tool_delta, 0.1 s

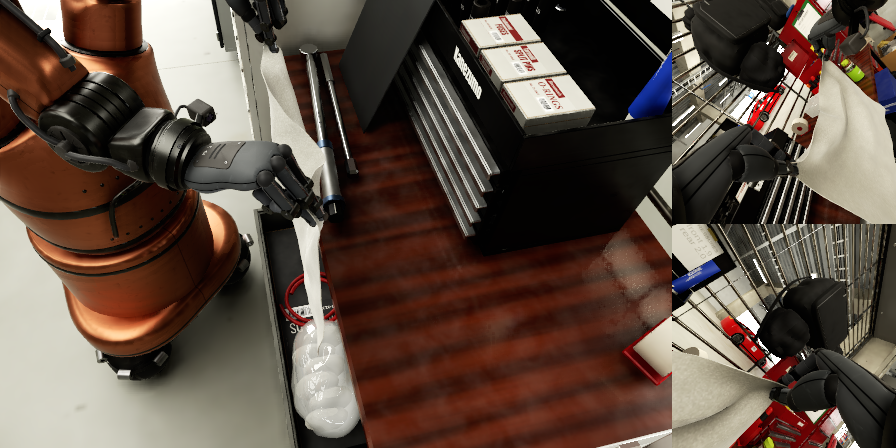R -18 371 290, 67 70 -25, 66 -71 -24, 0, tips 12 36 104, 15 44 106, 5 38 53, -8 36 47. L -80 376 569, 30 94 -16, -81 34 48, 0, tips 11 -37 105, 14 -44 106, 5 -38 53, -8 -36 47. Camera 1417, 1 80 60, 100 -1 0

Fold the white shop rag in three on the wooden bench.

Rt502515495i502484493m500500500r500499501 L500500500500500500501t503484494i502517493m500500500r500500500
